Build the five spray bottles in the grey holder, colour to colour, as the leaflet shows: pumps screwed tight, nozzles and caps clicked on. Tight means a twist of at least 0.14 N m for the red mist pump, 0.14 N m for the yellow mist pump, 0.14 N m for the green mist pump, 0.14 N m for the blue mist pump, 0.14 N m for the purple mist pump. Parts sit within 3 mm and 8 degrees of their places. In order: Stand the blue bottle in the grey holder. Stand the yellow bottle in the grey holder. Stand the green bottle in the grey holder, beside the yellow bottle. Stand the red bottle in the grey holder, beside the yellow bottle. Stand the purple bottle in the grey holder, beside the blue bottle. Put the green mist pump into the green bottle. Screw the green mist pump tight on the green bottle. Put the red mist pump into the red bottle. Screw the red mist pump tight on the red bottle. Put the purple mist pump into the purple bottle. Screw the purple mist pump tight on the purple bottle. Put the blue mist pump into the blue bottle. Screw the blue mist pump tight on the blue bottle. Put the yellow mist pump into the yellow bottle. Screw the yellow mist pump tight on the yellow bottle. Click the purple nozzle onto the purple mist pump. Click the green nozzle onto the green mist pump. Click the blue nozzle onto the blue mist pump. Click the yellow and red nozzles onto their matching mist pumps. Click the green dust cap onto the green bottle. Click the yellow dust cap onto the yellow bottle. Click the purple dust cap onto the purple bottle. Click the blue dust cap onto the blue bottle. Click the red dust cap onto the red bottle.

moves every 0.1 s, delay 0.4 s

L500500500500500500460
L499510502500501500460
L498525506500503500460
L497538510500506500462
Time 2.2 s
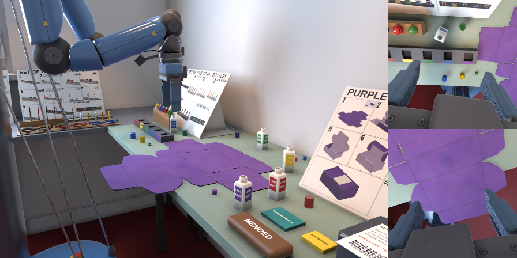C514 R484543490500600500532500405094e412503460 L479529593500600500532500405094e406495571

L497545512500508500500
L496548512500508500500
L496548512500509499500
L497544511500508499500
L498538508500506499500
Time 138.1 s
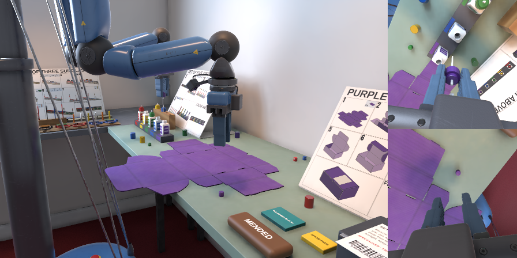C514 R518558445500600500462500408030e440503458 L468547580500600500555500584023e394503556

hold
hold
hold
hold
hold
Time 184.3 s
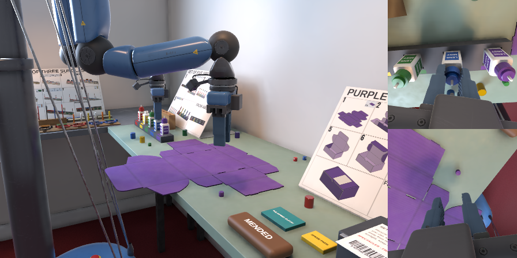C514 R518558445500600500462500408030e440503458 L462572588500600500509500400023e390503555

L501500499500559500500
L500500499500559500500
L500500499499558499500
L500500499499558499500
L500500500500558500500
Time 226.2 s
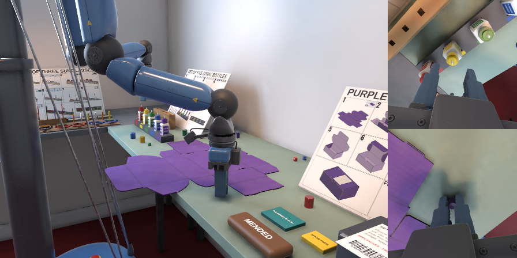C514 R518591441500600500474500403012e445503457 L445557622500600500460500408039e394503561

R500481500
hold
hold
hold
hold
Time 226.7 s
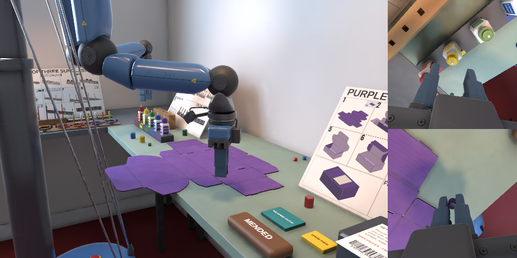C514 R518576441501600500474500403012e441503458 L445557622500600500460500408039e394503561

hold
R494497515
R488495532
R484494542500499500500
R482493546
R482493547501499500500
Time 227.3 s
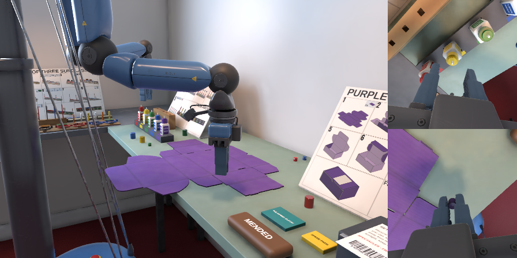C514 R518576441500600500474500403012e441503458 L445557622500600500460500408039e394503561

R482493547501499500500
R482493548501498500500
R483493548
R482493548501499501500
R482493548501498501500
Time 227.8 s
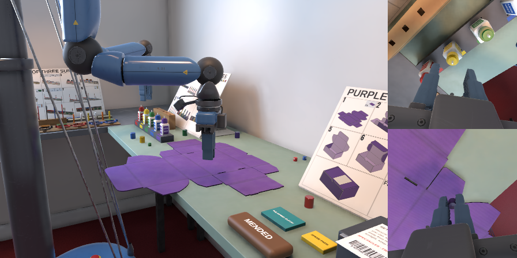C514 R510572463500600499475499403012e431503458 L445557622500600500460500408039e394503561

R482493548
R482492548501499500500
R483492548501498500500
R483493548501498501500
R482493548500498501500
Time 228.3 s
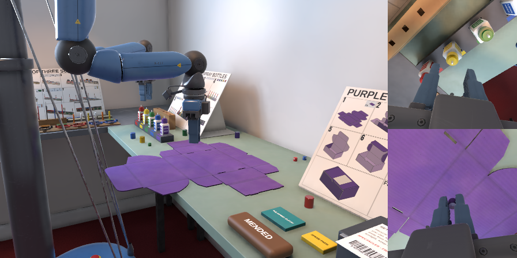C514 R500568490500600499479499402012e429503454 L445557622500600500460500408039e394503561

R482492549
R483492549501499501500
R483493548501498501500
R482493548
R482492549501499500500
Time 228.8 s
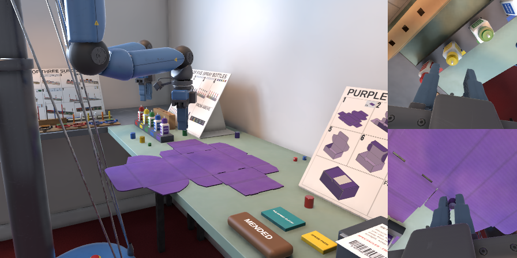C514 R490565516501600499482499402012e437503457 L445557622500600500460500408039e394503561

R483492548501499500500
R483492548500498501500
R483493548
R483494546501499500500
R485500538
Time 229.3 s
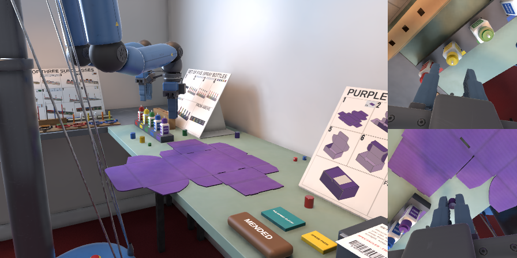C514 R480561543501600500484500401012e445502471 L445557622500600500460500408039e394503561

R489506528
R495505515
hold
hold
hold
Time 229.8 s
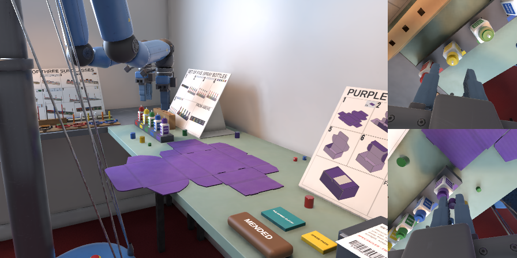C514 R471558568500600499486500401012e448497491 L445557622500600500460500408039e394503561

hold
hold
R500511500
R499522500
R500520500
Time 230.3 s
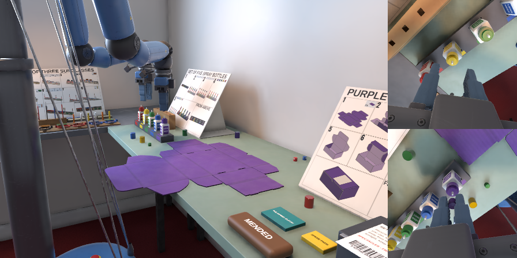C514 R470560571500600500486500401012e449495495 L445557622500600500460500408039e394503561

R500512500
R500508499
R500504499
R500501499
R500498499
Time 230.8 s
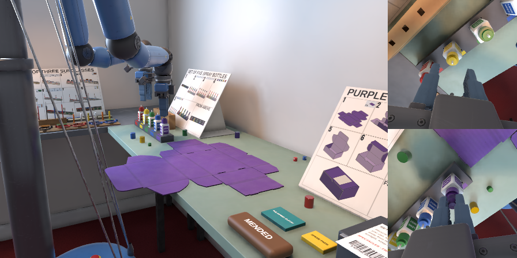C514 R470566572500600500486500401012e449495496 L445557622500600500460500408039e394503561

R500495500
R500493500
hold
R499498499
hold
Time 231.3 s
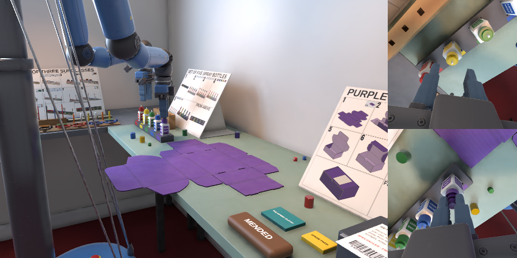C514 R470567572500600500486500401012e449495495 L445557622500600500460500408039e394503561

hold
R501503500
R500506500500500500518
R500505500
hold
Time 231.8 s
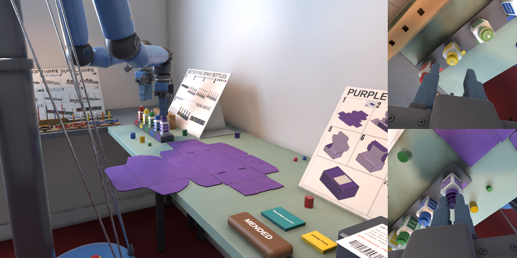C514 R470565571500600500486500401012e449495495 L445557622500600500460500408039e394503561

hold
hold
hold
R501498499 L500501497500500500491
R508488496 L503503483
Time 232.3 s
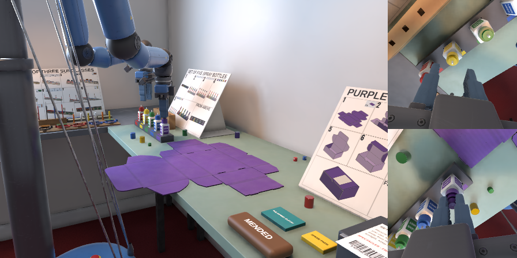C514 R470567571500600500487500401012e449495495 L445557622500600500460500408039e394503561

R517478491 L506506467500499500500
R531481483 L508508455500498499500
R542491477 L509510449500498499500
R547496475 L509510448500497500500
R548497475 L509510449499497500500
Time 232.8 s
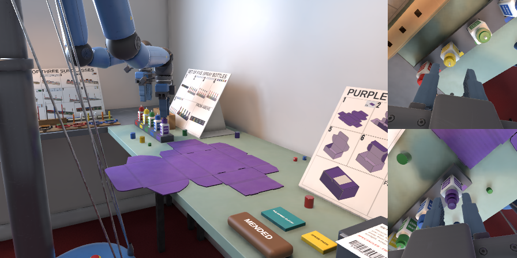C514 R471565571500600500486500401030e449495494 L445558619500600500460500408039e393503559

R547498475 L509511449499497499500
R547498476 L509511449499497499500
R547498476 L509510448499497500500
R546498476 L510510448499497500500
R541498478 L510512449499497499500
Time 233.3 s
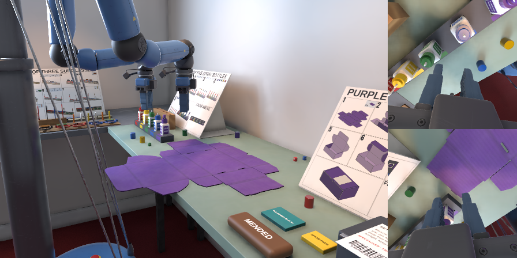C514 R494559559500600500487500401030e455496489 L450563592500600500464500407030e382503550

R534499482 L509516452499497499500
R519499490 L507521462499498500500
R506499497 L505524474499499500500
L502515487
hold
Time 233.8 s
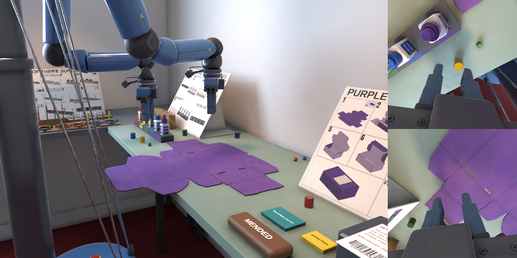C514 R519558546500600500487500401030e465495487 L455569564500600501470501405030e376502552

R499500500 L500500500
hold
hold
hold
L501500500
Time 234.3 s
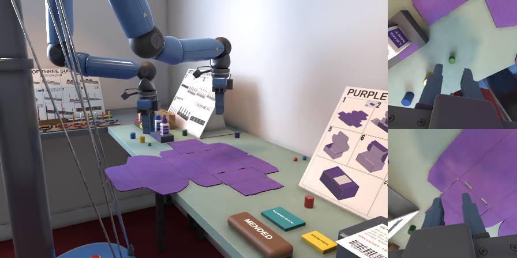C514 R524558543500600500487500401030e467494487 L457578551500600500472500404030e379503555

hold
hold
hold
L500514500
L499527500
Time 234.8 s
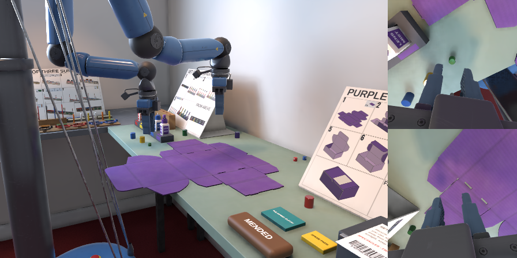C514 R524558543500600500486500401030e467494487 L457578552500600500472500404030e379503555

L499528500
L500522500
L500513500
hold
hold
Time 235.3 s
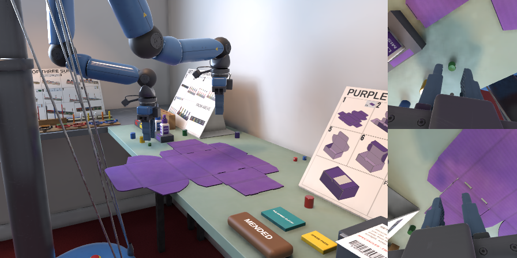C514 R524558543500600500486500401030e467494487 L457586552500600500472500404030e380503555

L500499500500500500470
hold
hold
hold
hold
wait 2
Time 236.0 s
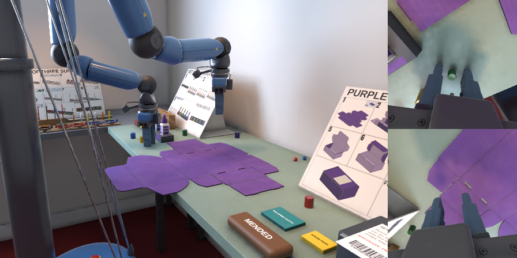C514 R524558543500600500486500401030e467494487 L457591552500600500472500404030e382503554

hold
L500497499
L500485500
L499472500
L499467500
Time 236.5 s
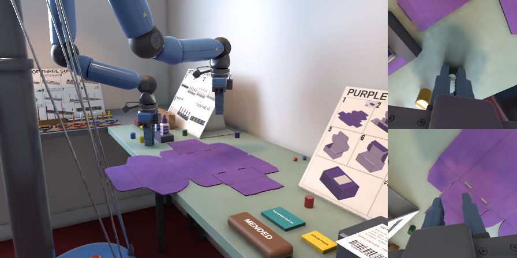C514 R524558543500600500486500401030e467494487 L457591552500600500472500404012e382503554

L499470500
L500482500
L500494500
hold
hold
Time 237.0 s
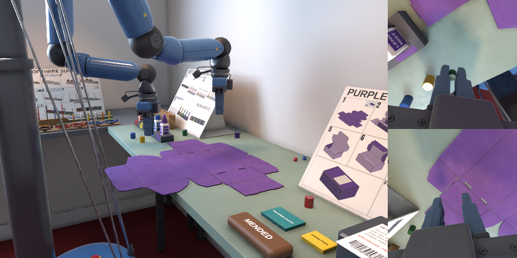C514 R524558543500600500486500401030e467494487 L457579552501600500472500404012e379503555

L499495514500498500500
L497489530500497500500
L496485539500496500500
L496484543501494500500
L497484546501493500500
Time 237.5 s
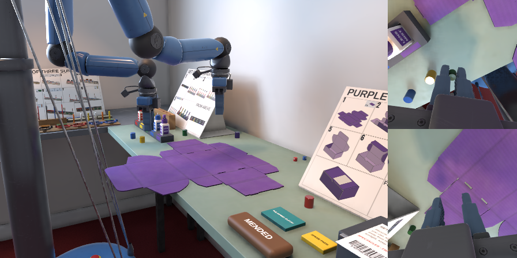C514 R524558543500600500486500401030e467494487 L457575552500600500472500404012e378503555

L497484546501493500500
L497483546501492501500
L497483546501492501500
L496484546501493500500
L496486545501494500500
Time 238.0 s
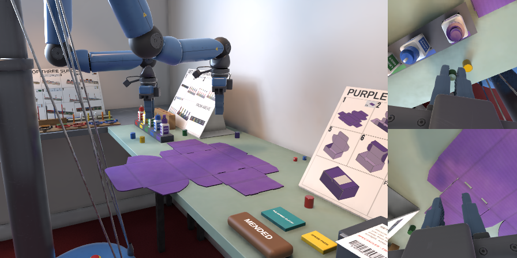C514 R524558543500600500486500401030e467494487 L455567575501600499482499402012e378503551

L497493538501495501500
L498500528501497501500
L499502515
L499501504500499500500
L500499500
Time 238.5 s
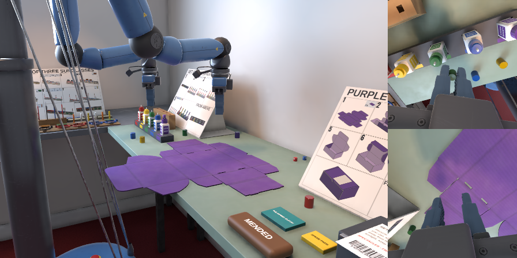C514 R524558543500600500486500401030e467494487 L453559600501600500496500400012e387503553

hold
hold
hold
L500512500
L500522500
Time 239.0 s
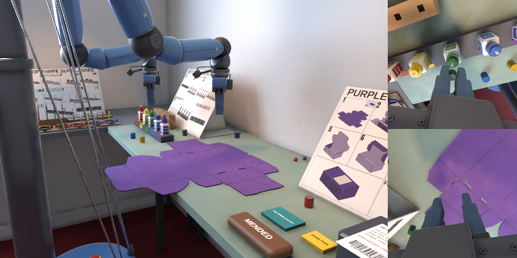C514 R524558543500600500486500401030e467494487 L453560605500600500498500400012e390503555

L500519500
L500512500
L499508499
hold
L500501500
L500498500
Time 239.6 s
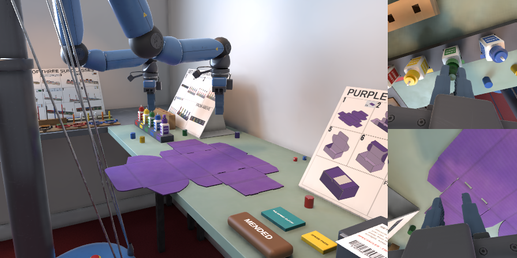C514 R524558543500600500486500401030e467494487 L453566605500600500498500400012e391503556

L500495500
L500493500
L499495499
hold
L500499500
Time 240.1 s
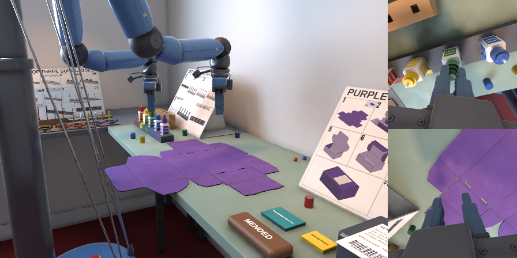C514 R524558543500600500486500401030e467494487 L453567605500600500498500400012e391503556

hold
hold
hold
L500503500
L500507499500500500518
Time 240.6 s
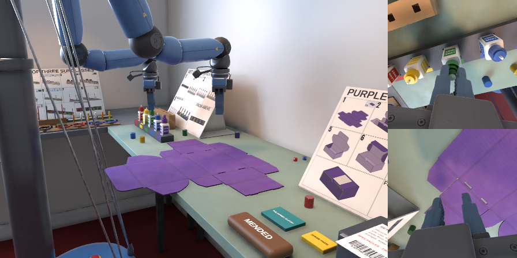C514 R524558543500600500486500401030e467494487 L453565605500600500498500400012e390503555

hold
L500501500
hold
hold
hold
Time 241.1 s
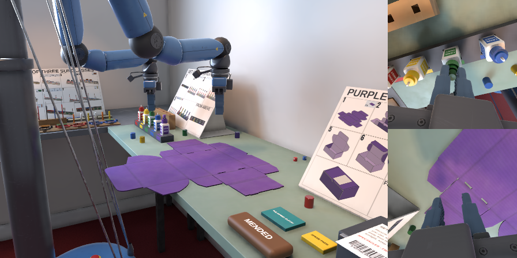C514 R524558543500600500486500401030e467494487 L453567605500600500498500400012e391503556

L500497500
L500486500
L500476500
L499482500
hold
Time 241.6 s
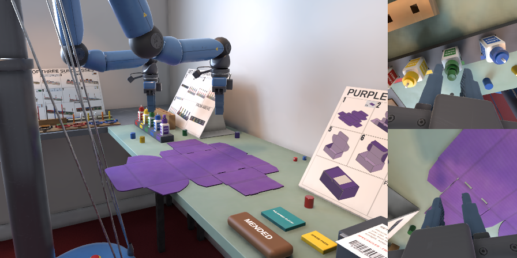C514 R524558543500600500486500401030e467494487 L453567605500600500498500400030e391503556

hold
L500500500
hold
R500502500 L500499500
R500505500e500505500 Le500506500
R500509500e500511500 L500499500e500511500
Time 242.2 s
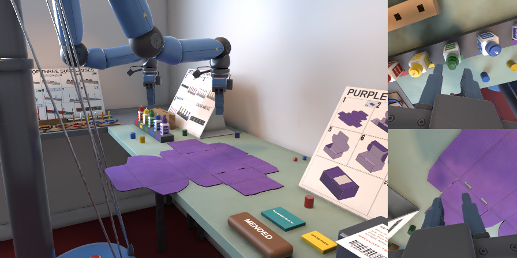C514 R524558543500600500486500401030e467494487 L453560605500600500498500400030e390503555

R500512500e500514500 Le500514500
R500514500e500515500 Le501515501
R500516500e500518500 Le502518501
R500518500e500519500 Le502519502
R500519500e500519500 Le503519502
R500519500e500519500 Le503519502
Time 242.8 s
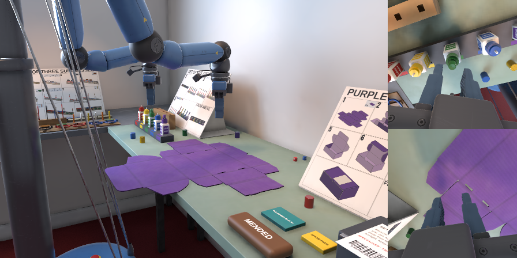C514 R524562543500600500486500401030e467498487 L453559605500600500498500400030e391507556

R500517500e500519500 Le503519502
R500515500e500516500 Le503516502
R499513499e500513500 Le503513502
R499510499e500510500 L500501500e502510502
R500507500e500507500 Le501507501
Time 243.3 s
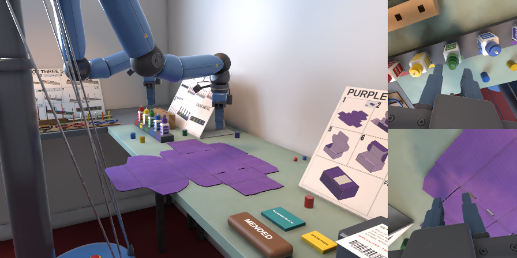C514 R524572543500600500486500401030e467508487 L453559605500600500498500400030e392518557

hold
hold
hold
hold
R496488497
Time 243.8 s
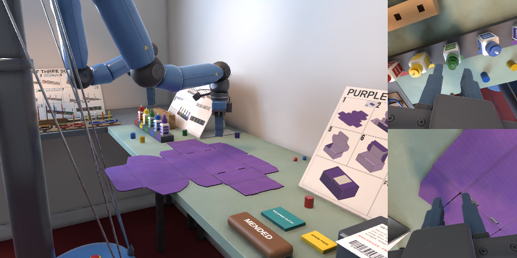C514 R524579543500600500486500401030e467515487 L453560605500600500498500400030e393524558

R493474493
R491466491
R491463491
R491467491
R493474493
R497485496499500501500
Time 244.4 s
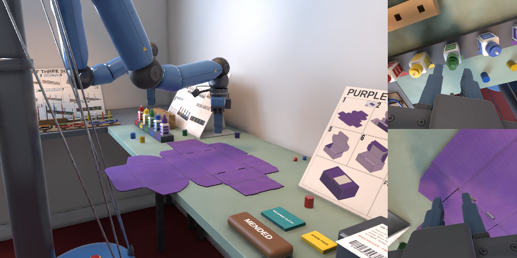C514 R522573542500600500486500401030e466516485 L453560605500600500498500400030e393524558

hold
R500500500
hold
B500499500
B497494500
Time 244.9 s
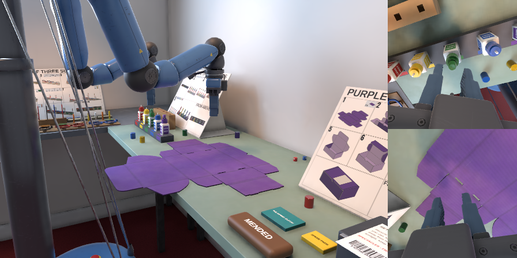C514 R519558538500600500486500401030e463518483 L453560605500600500498500400030e393524558

B492485500
B487476500
B483468500
B480462499
L500498497 B478459499
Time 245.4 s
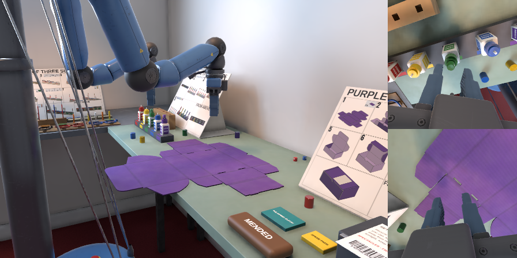C514 R519558536500600499486499401030e464517482 L453560604500600499498499400030e393524557

B479460499
B481464500
B484470500
B488478500
B493488500
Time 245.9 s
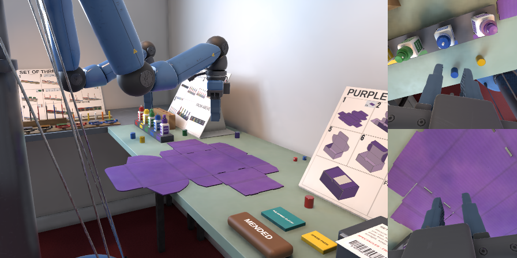C514 R519558513500600500486500401030e463517461 L453559581500600500498500400030e393524536

B498494499
B501490496
B502478492
B502466487
B503456484
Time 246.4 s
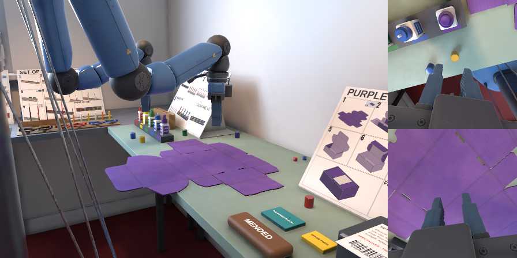C514 R518558498500600500486500401030e463517445 L453559566500600500498500400030e393524519

B503448481
B503442479
B503441479
B503443479
B503447480
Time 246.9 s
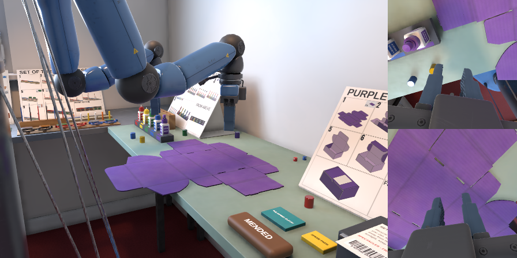C514 R529558479500600499482499402030e470517430 L466560550500600500493500400030e403524507

B503452482
B502460485
B502471489
B501483494
B501494497
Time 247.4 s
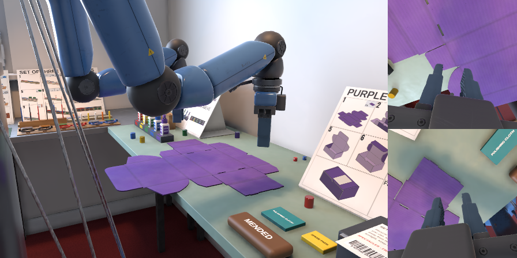C514 R546558440500600500474500403030e483517397 L489560516500600500485500401030e422524479

B505499493
B513498483
B520496474
B525494466
B529492459
